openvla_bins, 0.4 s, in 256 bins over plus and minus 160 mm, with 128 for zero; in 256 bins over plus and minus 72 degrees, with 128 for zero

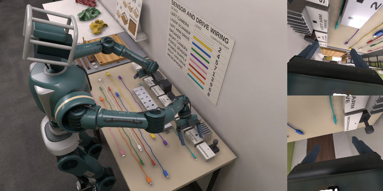R 252 228 1259, 28 95 9, 89 -30 33, 101. L -8 -139 1640, -30 13 95, -89 31 -32, 101. Base. Camera 1167, 0 -72 -70

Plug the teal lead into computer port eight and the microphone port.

128 164 164 129 128 128 101 127 165 163 128 128 128 99 128 128 128
